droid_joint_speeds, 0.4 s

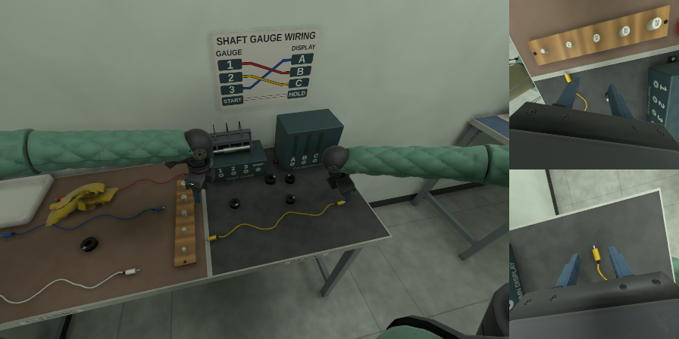R joints 67 70 -94 118 -125 91 -36, 603 -481 75, 0 -42 -91, -100 1 0, 52. L joints 85 33 -102 114 77 -84 148, 655 47 153, 2 10 -99, 90 -43 -2, 52. Torso joints 828. Base. Camera 144 -22 740, 70 -16 -70, -22 -98 0

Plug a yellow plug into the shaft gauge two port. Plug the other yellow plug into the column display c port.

[-0.04, -0.03, -0.02, -0.03, -0.06, -0.02, 0.02, 0.62, -0.18, -0.02, -0.08, 0.13, -0.21, -0.01, 0.76, 0.62, 0.005, 0.000, 0.000, 0.000]
